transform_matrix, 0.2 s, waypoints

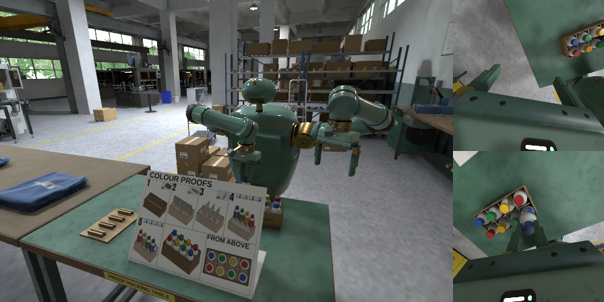R 418 94 1019, 0 0 -100, -4 -100 0, 22. L 422 416 1140, 0 0 -100, -39 -92 0, 110. Base. Camera 1215 505 1432, -80 -51 -31, -53 85 -1
right matrix: 0.999 -0.035 0.000 0.418 -0.035 -0.999 0.000 0.094 0.000 0.000 -1.000 1.019; gripper: 0.022
left matrix: 0.920 -0.393 0.002 0.422 -0.393 -0.920 0.000 0.416 0.002 -0.001 -1.000 1.140; gripper: 0.110
base: 0.000 0.000 0.000

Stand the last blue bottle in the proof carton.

right matrix: 0.999 -0.036 0.000 0.417 -0.036 -0.999 0.000 0.094 0.000 0.000 -1.000 1.015; gripper: 0.017
